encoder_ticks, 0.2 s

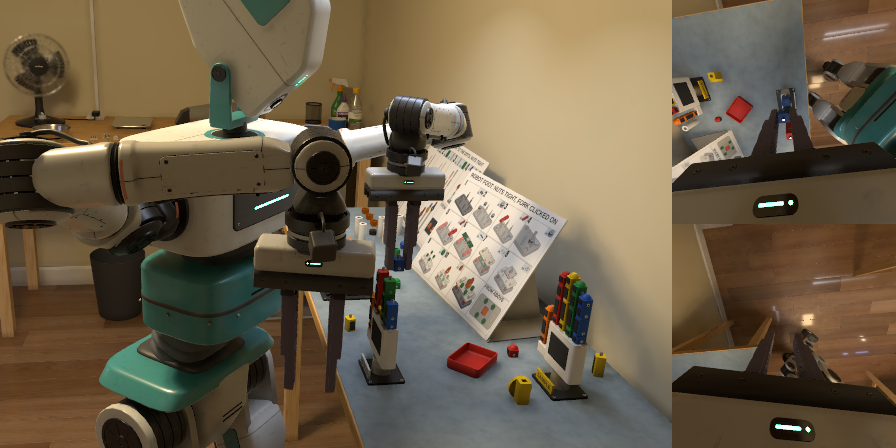R joints 138 57 -123 100 -65 95 100, 430 -331 1118, 0 0 -100, -90 -44 0, 36. L joints 106 37 -79 120 -69 101 37, 336 122 1092, 0 0 -100, -76 -65 0, 21. Torso joints 389. Base. Camera 796 -957 1553, -45 83 -32, 87 49 5
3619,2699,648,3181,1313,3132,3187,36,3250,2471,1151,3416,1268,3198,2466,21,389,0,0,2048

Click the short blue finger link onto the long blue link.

3619,2698,647,3180,1313,3132,3187,36,3240,2464,1143,3425,1255,3186,2477,0,389,0,0,2048
